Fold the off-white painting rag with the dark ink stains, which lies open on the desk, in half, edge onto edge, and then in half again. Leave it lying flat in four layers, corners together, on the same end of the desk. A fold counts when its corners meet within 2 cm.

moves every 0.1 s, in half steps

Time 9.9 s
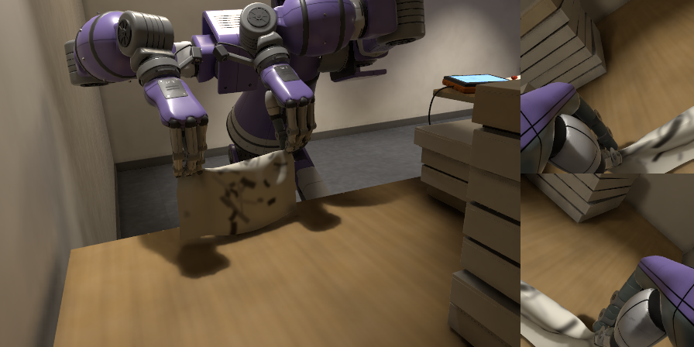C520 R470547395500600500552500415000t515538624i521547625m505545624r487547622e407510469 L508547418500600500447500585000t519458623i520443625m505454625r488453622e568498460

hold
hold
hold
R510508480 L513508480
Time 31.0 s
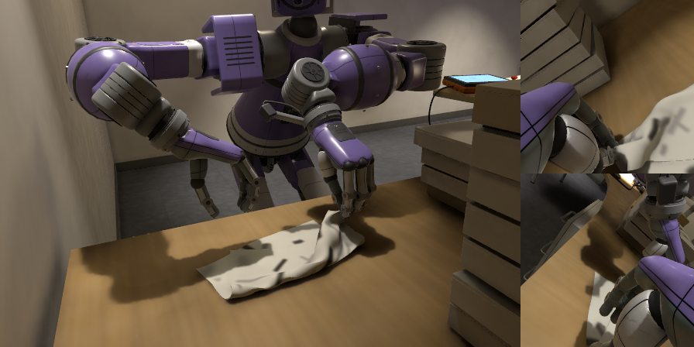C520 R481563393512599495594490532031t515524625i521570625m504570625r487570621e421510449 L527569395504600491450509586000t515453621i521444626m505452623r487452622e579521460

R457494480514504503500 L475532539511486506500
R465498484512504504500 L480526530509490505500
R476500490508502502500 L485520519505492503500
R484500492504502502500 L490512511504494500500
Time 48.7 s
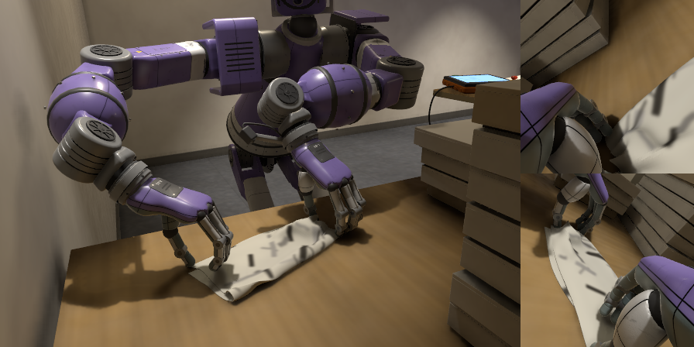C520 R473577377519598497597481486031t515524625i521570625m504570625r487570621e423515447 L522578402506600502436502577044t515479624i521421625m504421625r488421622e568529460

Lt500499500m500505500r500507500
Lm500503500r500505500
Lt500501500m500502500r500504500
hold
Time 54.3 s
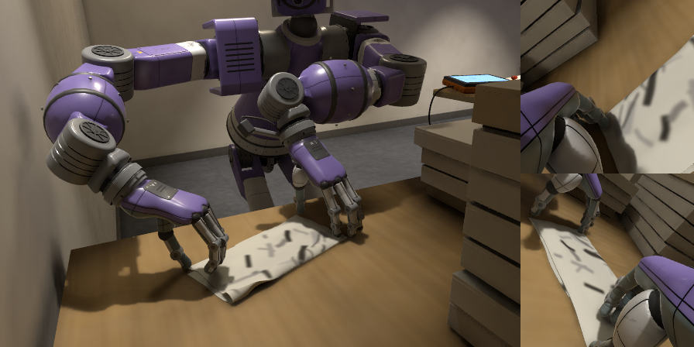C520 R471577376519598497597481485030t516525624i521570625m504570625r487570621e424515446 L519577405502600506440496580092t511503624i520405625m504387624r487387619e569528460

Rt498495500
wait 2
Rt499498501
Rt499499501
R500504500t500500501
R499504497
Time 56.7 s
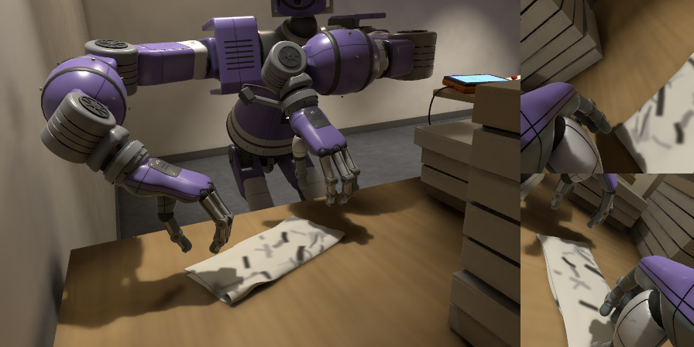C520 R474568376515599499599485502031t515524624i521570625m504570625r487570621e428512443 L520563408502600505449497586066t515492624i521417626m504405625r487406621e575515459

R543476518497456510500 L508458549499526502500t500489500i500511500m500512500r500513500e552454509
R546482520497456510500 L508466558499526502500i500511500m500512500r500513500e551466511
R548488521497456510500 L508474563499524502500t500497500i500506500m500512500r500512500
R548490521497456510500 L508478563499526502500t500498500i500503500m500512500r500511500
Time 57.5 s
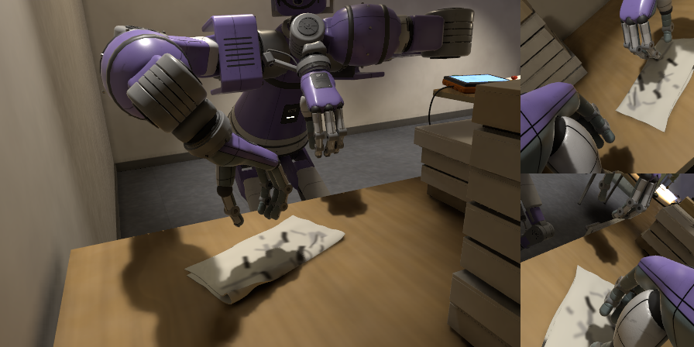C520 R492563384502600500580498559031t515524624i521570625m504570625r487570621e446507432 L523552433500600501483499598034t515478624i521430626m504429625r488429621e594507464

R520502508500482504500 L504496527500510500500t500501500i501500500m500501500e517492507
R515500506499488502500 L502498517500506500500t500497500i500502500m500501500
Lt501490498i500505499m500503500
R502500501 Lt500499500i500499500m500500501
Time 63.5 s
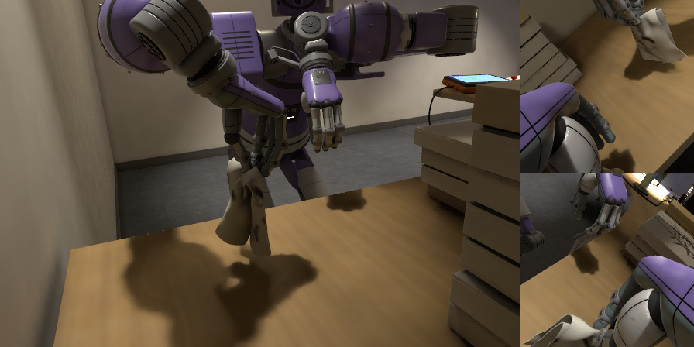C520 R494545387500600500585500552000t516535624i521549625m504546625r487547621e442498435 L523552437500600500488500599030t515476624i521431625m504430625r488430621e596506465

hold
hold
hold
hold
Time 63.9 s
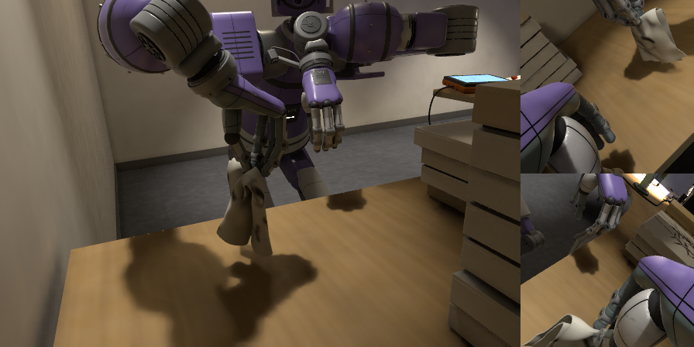C520 R494545387500600500585500552000t516535624i521549625m504546625r487547621e442498435 L523552437500600500488500599030t515476624i521431625m504430625r488430621e596506465

hold
hold
hold
hold
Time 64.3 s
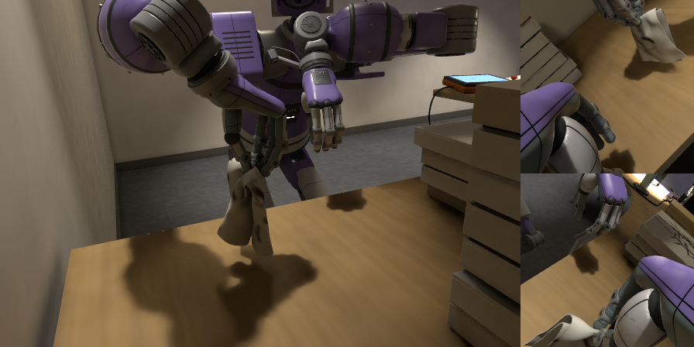C520 R494545387500600500585500553000t516535624i521549625m504546625r487547621e442498435 L523552437500600500488500599030t515476624i521431625m504430625r488430621e596506465

hold
hold
hold
hold
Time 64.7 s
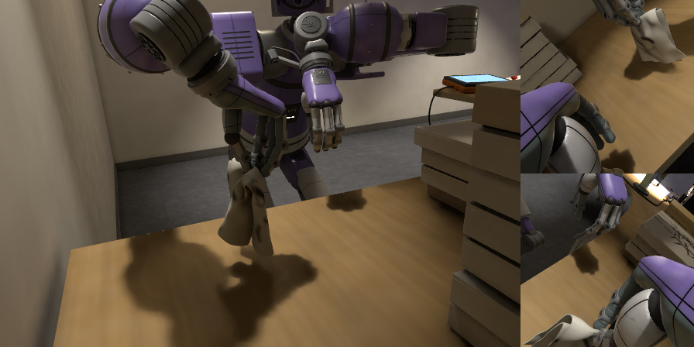C520 R494545387500600500585500553000t516535624i521549625m504546625r487547621e442498435 L523552437500600500488500599030t515476624i521431625m504430625r488430621e596506465

hold
hold
hold
hold
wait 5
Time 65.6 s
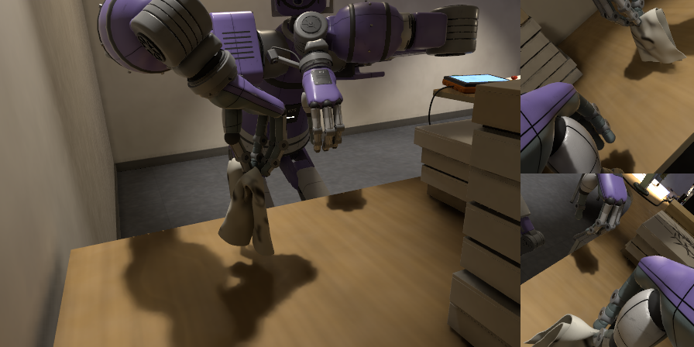C520 R494545387500600500585500552000t516535624i521549625m504546625r487547621e442498435 L523552437500600500488500599030t515476624i521431625m504430625r488430621e596506465

R520508513
R541516526
R558524537
R565530540
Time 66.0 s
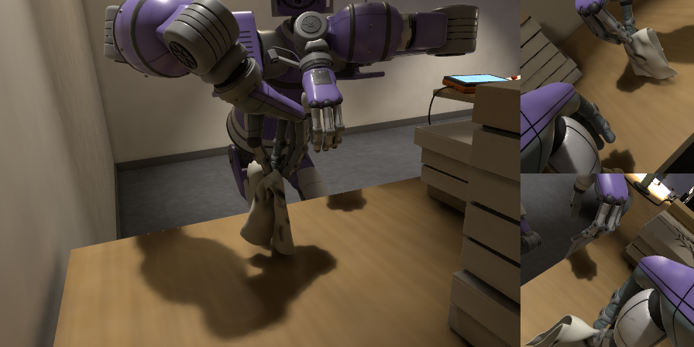C520 R503549393500600500585500553000t516535624i521549625m504546625r487547621e442499435 L523552437500600500488500599030t515476624i521431625m504430625r488430621e596506465

R566538539
R564548538500500500500
R557558534
R550564533
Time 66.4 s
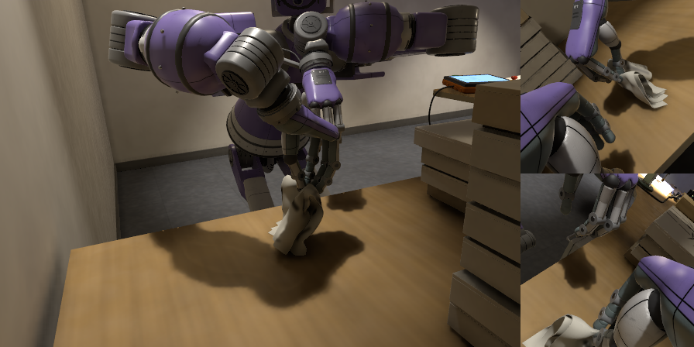C520 R516560400500600500585500552000t516535624i521549625m504546625r487547621e444501434 L523552437500600500488500599030t515476624i521431625m504430625r488430621e596506465

R546568529
R542568527
R537554524
R534542522
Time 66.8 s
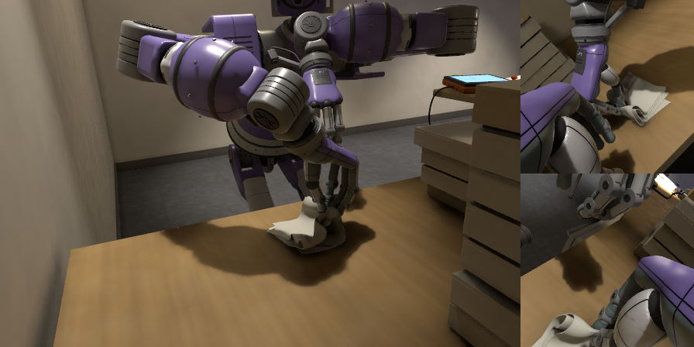C520 R525572406500600500585500552000t516535624i521549625m504546625r487547621e448505432 L523552437500600500488500599030t515476624i521431625m504430625r488430621e596506465

R527524517
R521514511
R511504506
hold
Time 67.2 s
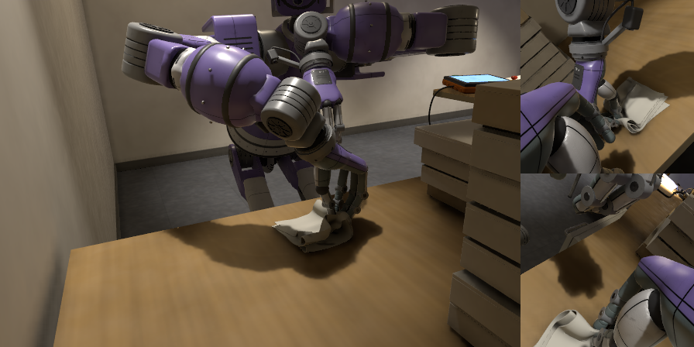C520 R528575408500600500585500552000t516535624i521549625m504546625r487547621e451506430 L523552437500600500488500599030t515476624i521431625m504430625r488430621e596506465

hold
R500500500
Rt505540479i496475486
R502500501t503530487i498485492m501497496r500506501
R504500502t500507497i499505499m500512499r500511500
R509500505t499490500i500518501m500520500r499520500
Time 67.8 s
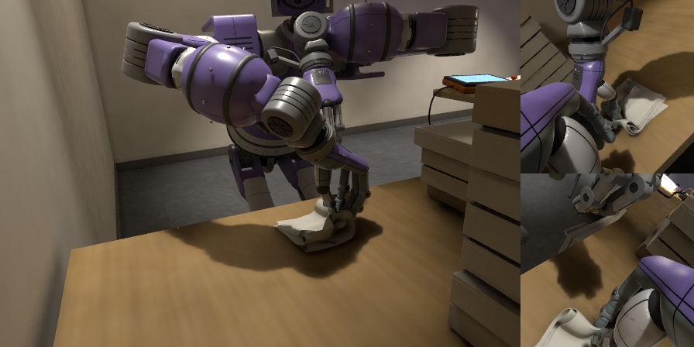C520 R529575408500600500585500552001t516537623i521553625m504553624r487555622e451506430 L523552437500600500488500599030t515476624i521431625m504430625r488430621e596506465

R513500509t499486501i500520500r501514500
R519500512i500517500m500514501r501510500
R524500515t500494501i500507500m500506501r501506500
R526498516t500499500i500501500r500504500
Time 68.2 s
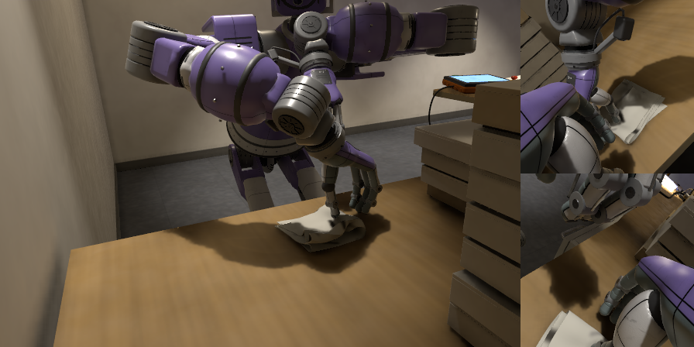C520 R533575411500600500585500552033t515523625i521571625m504570625r488569622e453506430 L523552437500600500488500599030t515476624i521431625m504430625r488430621e596506465

R524494515
R520484510
R514472507
R506452505
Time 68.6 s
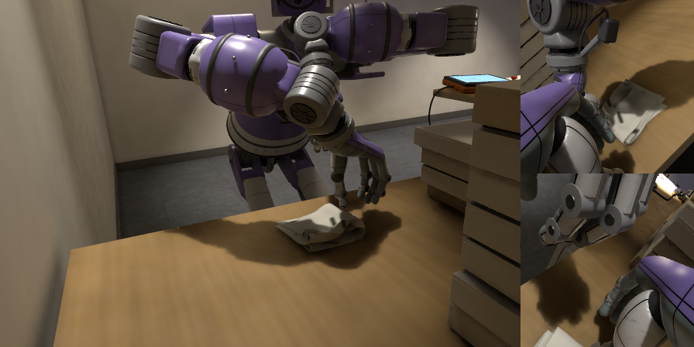C520 R537571413500600500585500552032t515524624i521570625m504570626r488570622e455504429 L523552437500600500488500599030t515476624i521431625m504430625r488430621e596506465

R497434501
R480430487
R460438472
R440456460
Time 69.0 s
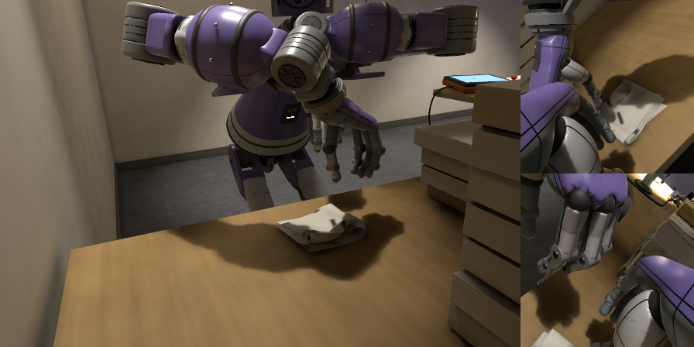C520 R531557410500600500585500552032t515524624i521570625m504570626r488570622e452498431 L523552437500600500488500599030t515476624i521431625m504430625r488430621e596506465

R426470452
R420482449
R420488447
R420494447
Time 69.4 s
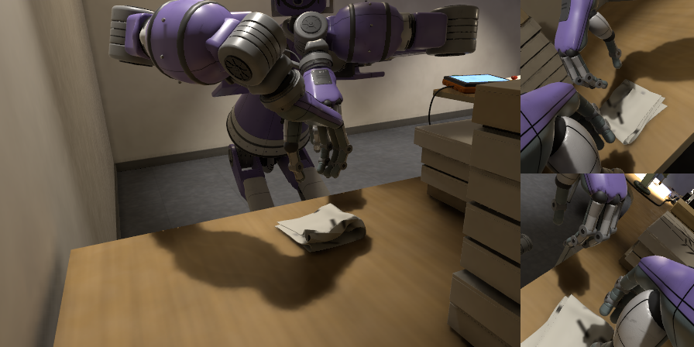C520 R514553399501600500585499552032t515524624i521570625m504570626r488570622e445499434 L523552437500600500488500599030t515476624i521431625m504430625r488430621e596506465

R420496447
R418496446
R422498450
R434500459
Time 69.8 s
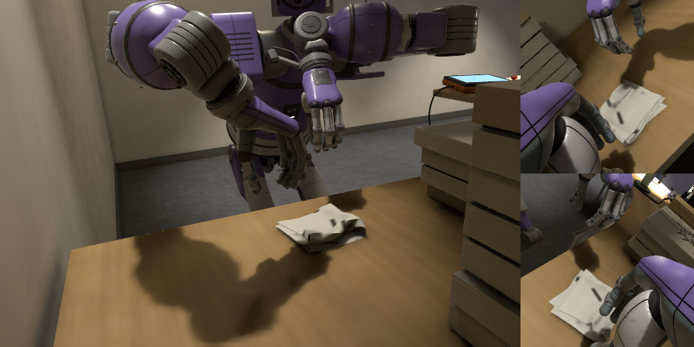C520 R497552388501600500585499552032t515524624i521570625m504570626r488570622e443501435 L523552437500600500488500599030t515476624i521431625m504430625r488430621e596506465

R448502466
R463502476
R475500483
R489500492
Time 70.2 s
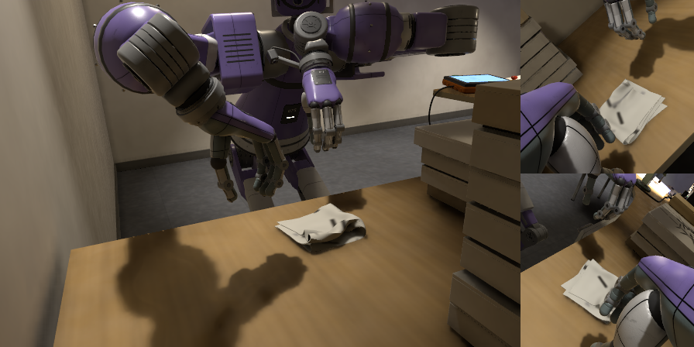C520 R490553383500600500585500552032t515524624i521570625m504570626r488570622e444502434 L523552437500600500488500599030t515476624i521431625m504430625r488430621e596506465

hold
hold
hold
R497498494 L485508481499506502500t500498500i500503500m500502500r500502500
R493498487 L471516460499512502500t500496500i500505500m500505500r500504500
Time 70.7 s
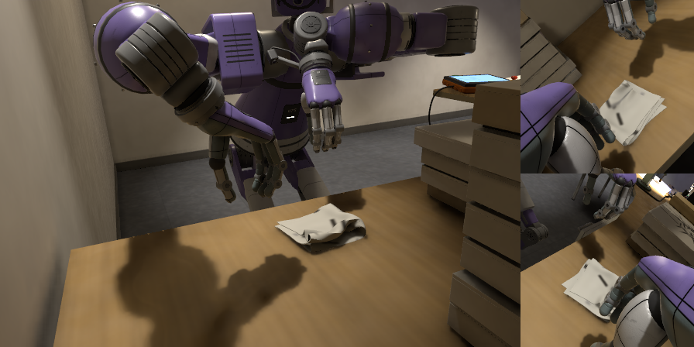C520 R490552383500600500585500552032t515524624i521570625m504570626r488570622e445502434 L522552435500600500490500599030t515475624i521431626m504431625r488430621e596506464

R491500482 L459526445497518501500i500505500r500504500
R490498481 L452534437496522503500t500496500i500504500m500505500r500504500
R488498480 L451538434496522503500t500497500r500504500e470524489
R489498478 L451542434496522503500t501492498i500506498m500502499e467524490
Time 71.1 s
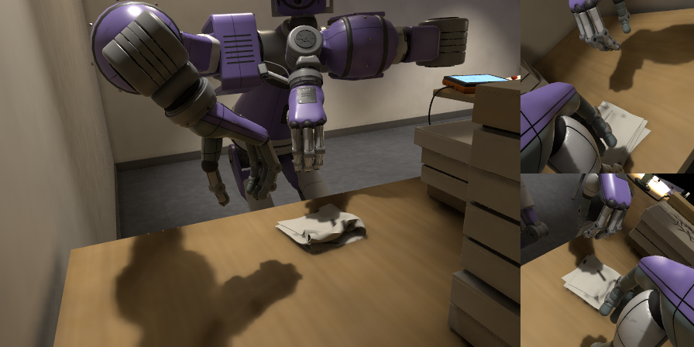C520 R488552379500600500585500552032t515524624i521570625m504570626r488570622e449503432 L513559423499600499504501600019t515471624i521437626m504437625r488435621e589511462

R489498478 L454548437495522504500t500500501i500501500m500501500r500501500e464530490
R489496478 L458554442495522504500t500496499i500503499m500502500
R491498482 L466552453495520502500t501488496i500507498m500504499e475548496
R491498486 L474546464496516503500t500501500i500498500m500499500e482552500
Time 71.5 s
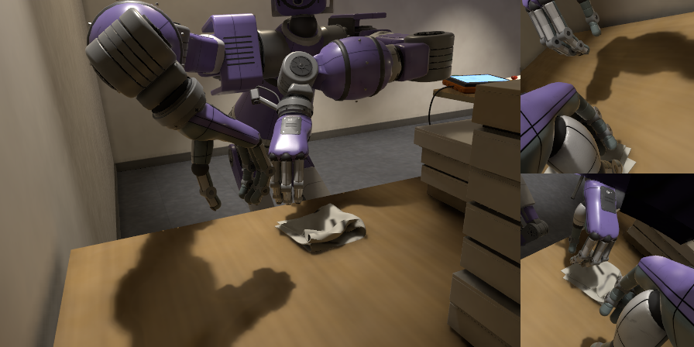C520 R485552374500600500585500552032t515524624i521570625m504570626r488570622e456504429 L504569411497600497519503598008t515464623i521442624m504439625r488436621e583518460

R493500492 L483534477496512503500e486544502
R497498494 L491524486i500494502e496522503
L496514495e497510501
L498504499500502500500
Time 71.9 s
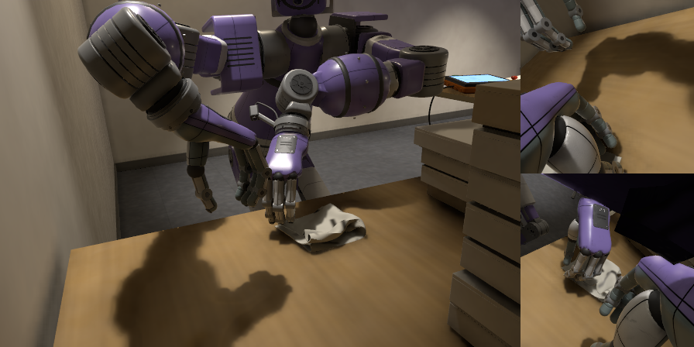C520 R484552373500600500585500552032t515524624i521570625m504570626r488570622e459505428 L502575407496600496524505597017t515469624i521437626m504437625r488436621e581524460

hold
hold
L503508499
L504518497
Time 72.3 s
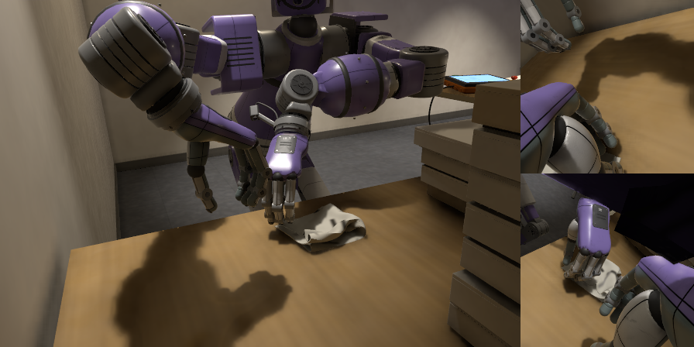C520 R484551373500600500585500552032t515524624i521570625m504570626r488570622e459505428 L502575407496600496525505597017t515469624i521437626m504437625r488436621e581524460

L501518498
L500512500
L500506500
hold
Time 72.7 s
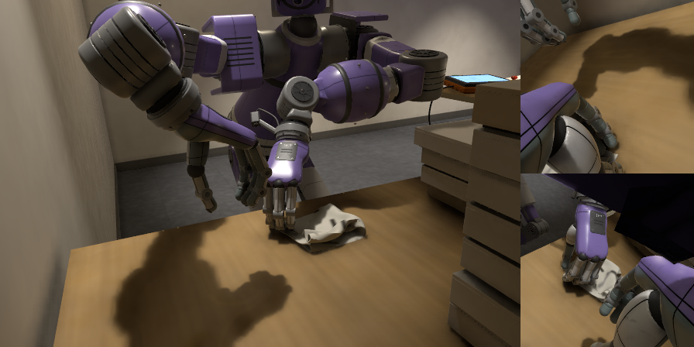C520 R484551373500600500585500552032t515524624i521570625m504570626r488570622e459505428 L502578407496600496525505597017t515469624i521437626m504437625r488436621e581526461

hold
L500504500504500502500t500501501
L501504498507500504500m500500501
hold
L500506500
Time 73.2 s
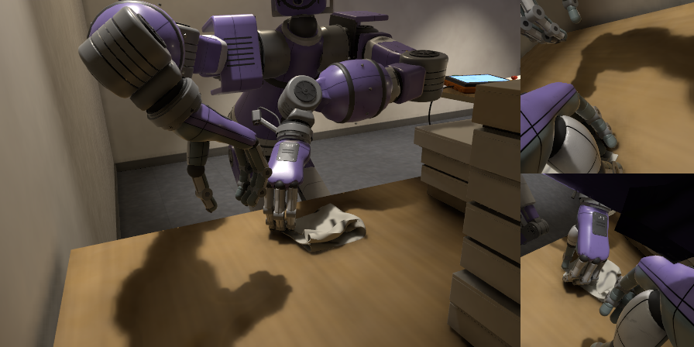C520 R484551373500600500585500552032t515524624i521570625m504570626r488570622e459505428 L502578407494600499525503597017t515469625i521437626m504438625r488437621e581526461

hold
hold
Lt501488499
L500506500502500501500
hold
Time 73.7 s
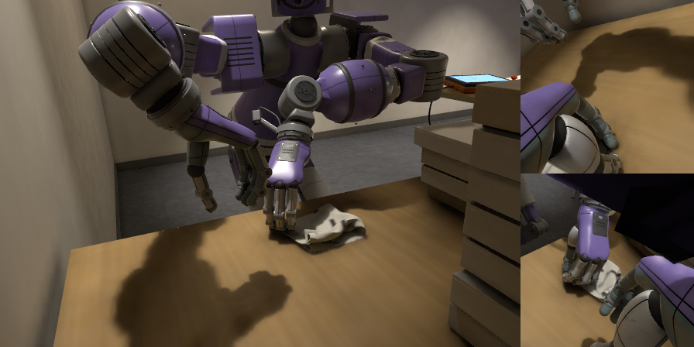C520 R484551373500600500585500552032t515524624i521570625m504570626r488570622e459505428 L502578407494600499525502597007t516459624i521437626m504438625r488437621e581526461

hold
hold
L501506503
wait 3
Lm500508500r500508500
hold
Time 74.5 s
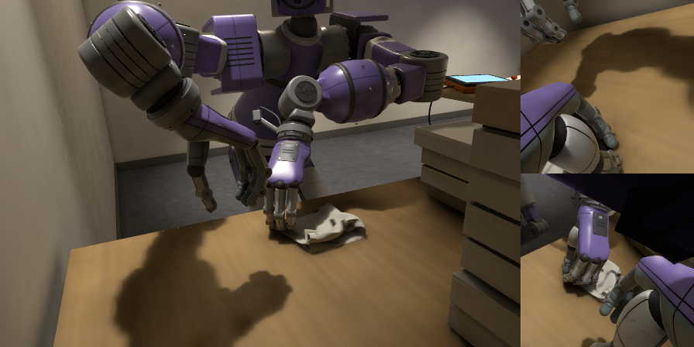C520 R484551373500600500585500552032t515524624i521570625m504570626r488570622e459505428 L502578407494600499525503597004t516457624i521437626m504439625r488438621e581526461

hold
hold
hold
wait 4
L500494500
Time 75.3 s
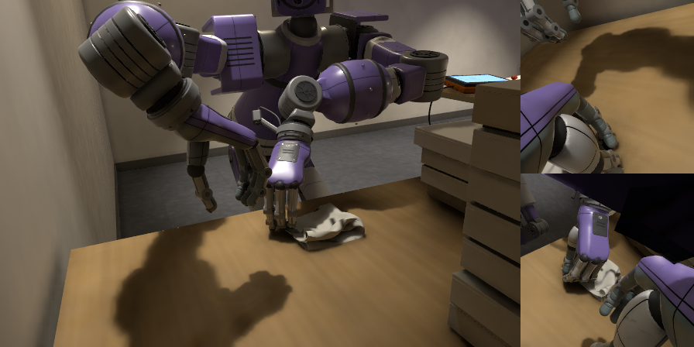C520 R484551373500600500585500552032t515524624i521570625m504570626r488570622e459505428 L502578407494600499525502597001t516458624i521437626m504446625r488444621e581526461

L503482504
L513470509
L524466515
L520476510
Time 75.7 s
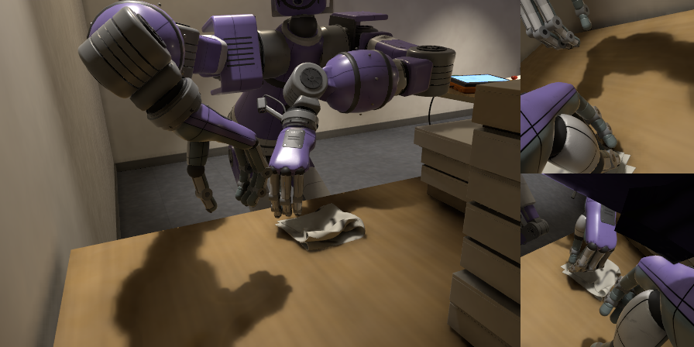C520 R484551373500600500585500552032t515524624i521570625m504570626r488570622e459505428 L505572409494600499525502597001t516457624i521437626m504446625r488445621e584524461

L507492504
hold
hold
L500496500
L500494500
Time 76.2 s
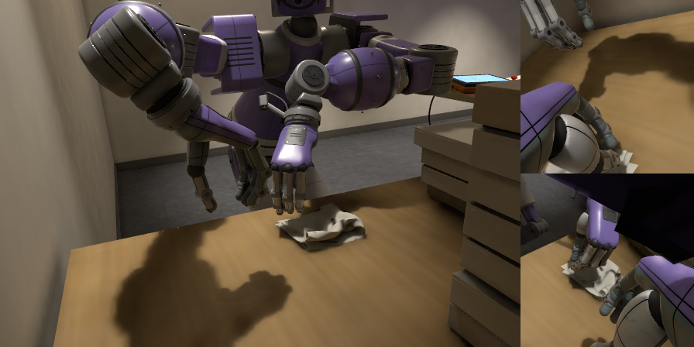C520 R484551373500600500585500552032t515524624i521570625m504570626r488570622e459505428 L505571409494600499525502597001t516457624i521437626m504446625r488445621e585523461

L500498500
L500504500
L500506500
hold
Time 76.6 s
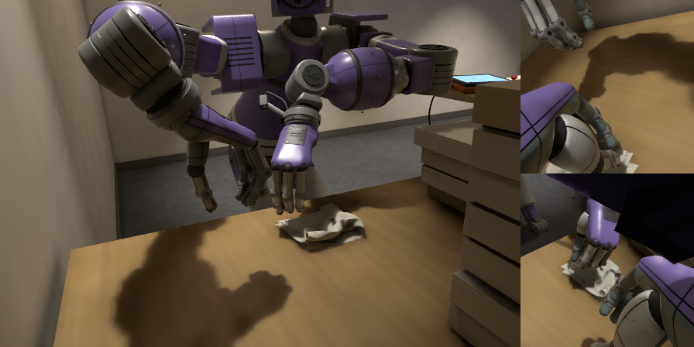C520 R484551373500600500585500552032t515524624i521570625m504570626r488570622e459505428 L505571409494600499525502597001t516457624i521437626m504446625r488445621e585524461

hold
hold
Lt499513501i500491500m500491501r500491500
Li499483502m500491500
Li499482502
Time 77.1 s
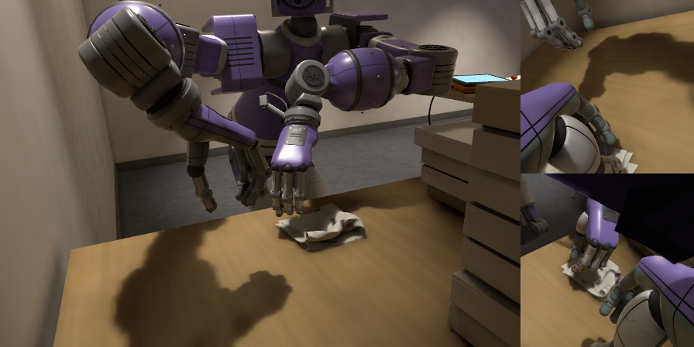C520 R484551373500600500585500552032t515524624i521570625m504570626r488570622e459505428 L505572409494600499525502597018t515466625i521428626m504439625r488438621e585524461

Li500482500
Li501482498
Li501482498
Li501483496
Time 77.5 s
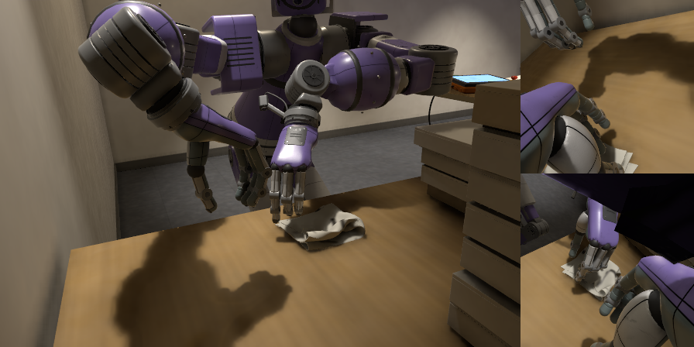C520 R484551373500600500585500552032t515524624i521570625m504570626r488570622e459505428 L505572409494600499525502597035t515470625i521404626m504437625r488436621e585524461

Li501483495
Li501486495
hold
Li500495498
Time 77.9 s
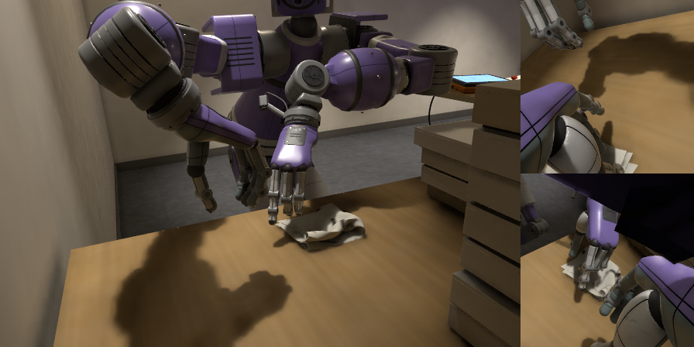C520 R484551373500600500585500552032t515524624i521570625m504570626r488570622e459505428 L505572409494600499525502597045t515470625i522384620m504437625r488436621e585524461

hold
L500500500499498497500
L492504498499492493500
L485508494500484487500
L481516493501482485500
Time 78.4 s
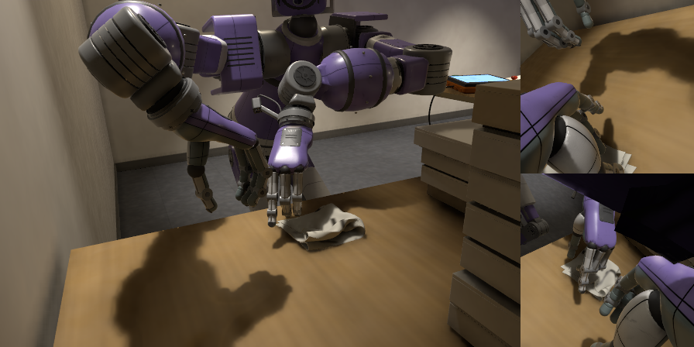C520 R484551373500600500585500552032t515524624i521570625m504570626r488570622e459505428 L504572408499600499520501598045t515470625i522384620m504437625r488436621e581523460

L483522493502484488500
L488524496502490492500
L496522498
L500516500
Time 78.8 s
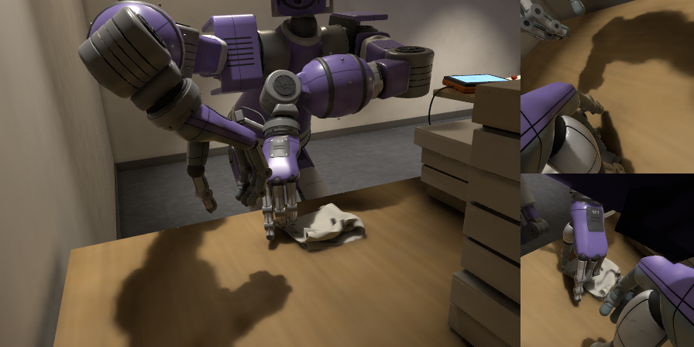C520 R484551373500600500585500552032t515524624i521570625m504570626r488570622e459505428 L502577408506600501512499599045t515470625i522384620m504437625r488436621e573524460

L500512500
Le501512503
hold
Lt500499499
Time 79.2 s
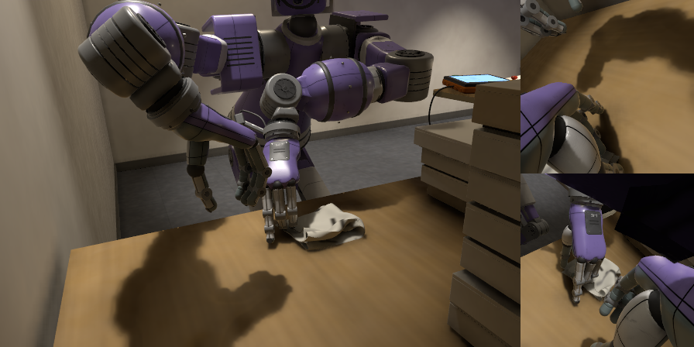C520 R484551373500600500585500552032t515524624i521570625m504570626r488570622e459505428 L502578408505600500512499599045t515470625i522384620m504437625r488436621e573526460

hold
L500506500500498500500t501498498
L498504499500486500500t500499500
L496504498500474500500t500500501
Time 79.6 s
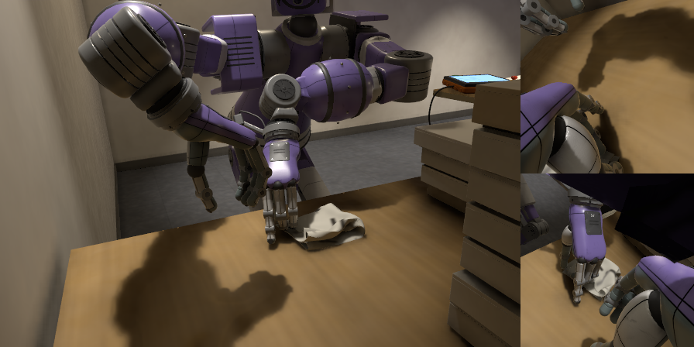C520 R484551373500600500585500552032t515524624i521570625m504570626r488570622e459505428 L502578407505600500508499600043t515469623i522384620m504438624r488436621e572526460

L495504497500468500500
L496504498500470500500t500501501
L496504498500480500500
L497504501500492500500t502502500
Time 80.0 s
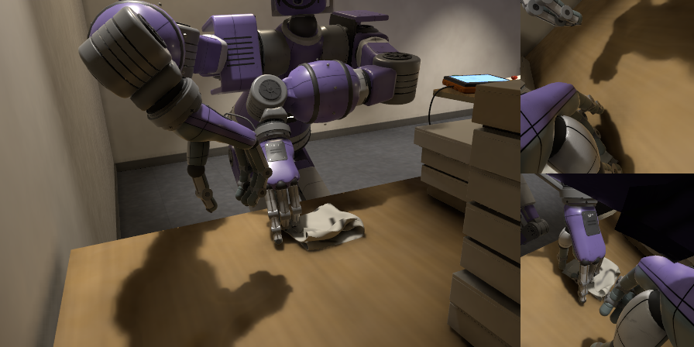C520 R484551373500600500585500552032t515524624i521570625m504570626r488570622e459505428 L501578407505600501489499599044t513470625i522384620m504437625r488436621e566527460

Lt503501499
Lt504499498
Lt504497498
Lt501495500
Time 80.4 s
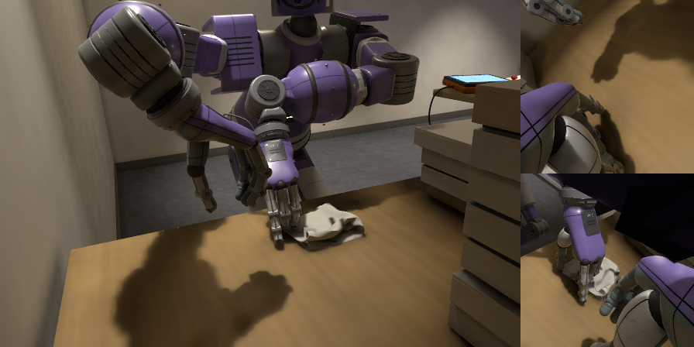C520 R484551373500600500585500552032t515524624i521570625m504570626r488570622e459505428 L501578407505600501488500599043t517469623i522384620m504437624r488436621e566527460

Lt500488500
hold
hold
hold
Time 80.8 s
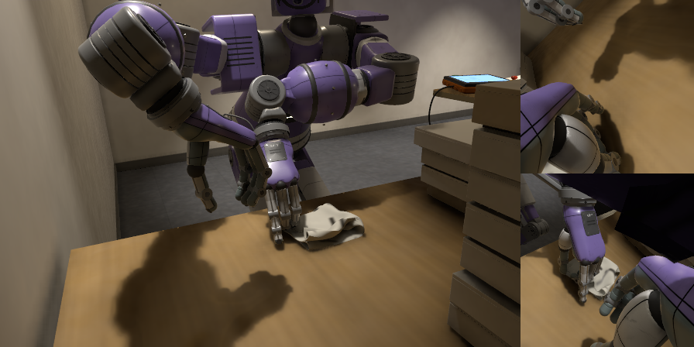C520 R484551373500600500585500552032t515524624i521570625m504570626r488570622e459505428 L501578407505600501488500599032t517458623i522384620m504437624r488436621e566527460

Lt499499500
hold
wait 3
L500494500502506501500
L500486500502512501500
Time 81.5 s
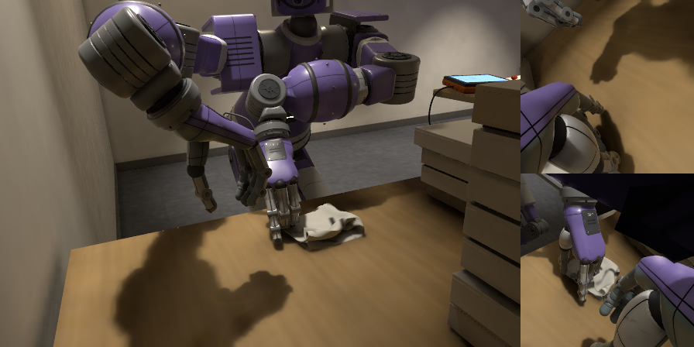C520 R484551373500600500585500552032t515524624i521570625m504570626r488570622e459505428 L501577407505600501491499600032t516457623i522384620m504437625r488436621e566526460

L508486493500518500500
L515490488500520500500
hold
L504498497500504500500
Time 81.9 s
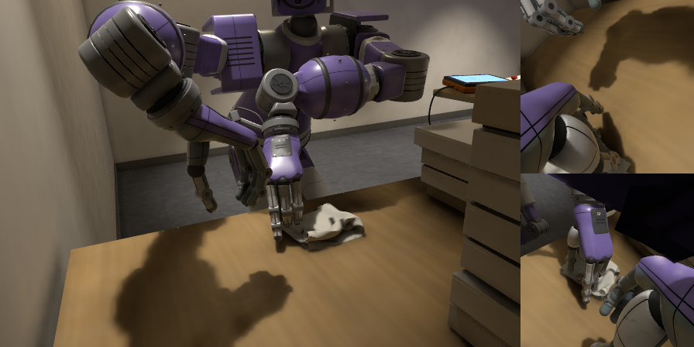C520 R484551373500600500585500552032t515524624i521570625m504570626r488570622e459505428 L503576405505600501501499600032t516457623i522384620m504437625r488436621e571525460

hold
hold
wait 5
Lt498518501
Lt498520501
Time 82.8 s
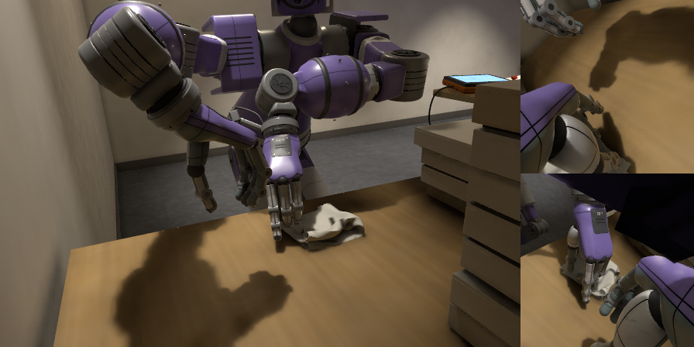C520 R484551373500600500585500552032t515524624i521570625m504570626r488570622e459505428 L503575405506600501501499600035t516461623i522384620m504437625r488436621e571525460

Lt498518501
hold
hold
hold
hold
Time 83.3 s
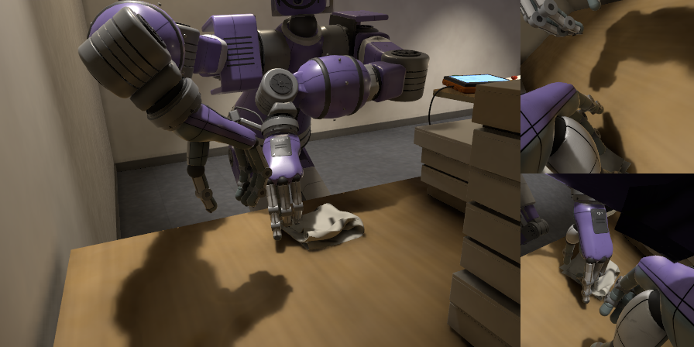C520 R484551373500600500585500552032t515524624i521570625m504570626r488570622e459505428 L503575405506600501501499600053t514478624i522384620m504437625r488436621e571525460

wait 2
L500508500
L497516501
L497516501
L498512499
